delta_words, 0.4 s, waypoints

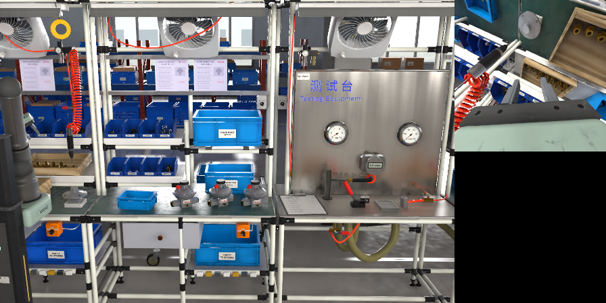R -1043 509 2379, 29 78 55, -86 47 -21, 44. Base. Camera 1676, 0 25 97, 100 0 0

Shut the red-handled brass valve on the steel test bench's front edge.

R right 1 B504457436
